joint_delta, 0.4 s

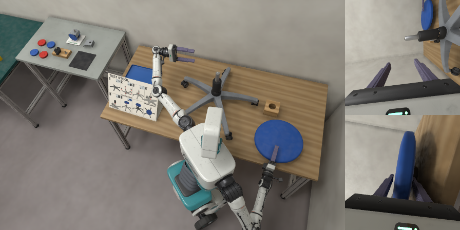R joints 2 41 -34 109 51 4 74, 526 -110 60, 80 60 0, 0 0 -100, 64. L joints 107 100 -76 44 -20 103 19, 326 633 416, 73 -68 0, 0 0 -100, 84. Torso joints 232. Base. Camera -278 -463 1806, 17 47 -87, 88 -47 -9

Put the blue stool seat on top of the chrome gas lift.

R502496501499500495499460
